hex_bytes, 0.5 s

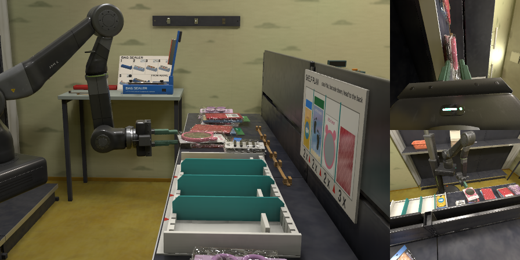R -66 321 1343, 99 -1 12, -1 -100 0, 22. Base. Camera 342, 0 22 98, 100 0 0

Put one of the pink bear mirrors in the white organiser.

8017F989F800800800CC6800800800
